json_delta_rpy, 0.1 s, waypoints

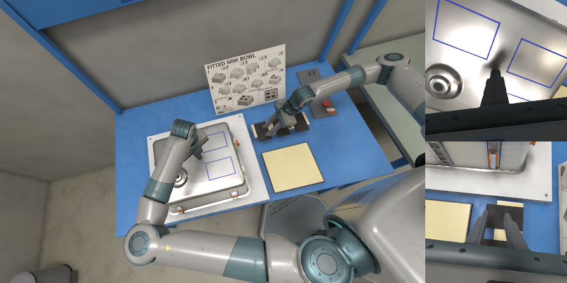R 540 -5 79, 12 47 -88, 94 -33 -5, 37. L 558 361 186, 0 0 -100, 24 -97 0, 0. Base. Camera 221 351 1018, 40 -9 -91, -49 -86 -13

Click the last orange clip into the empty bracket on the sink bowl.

{"right": {"position": {"x": -12.2, "y": -85.3, "z": -1.6}, "rotation": {"roll": -13.7, "pitch": 6.6, "yaw": -3.3}}, "left": {"position": {"x": -1.0, "y": -1.7, "z": -18.0}, "rotation": {"roll": -0.5, "pitch": 0.4, "yaw": -0.1}}, "base": {"forward": 0.0, "left": 0.2, "turn_left": 0.0}}
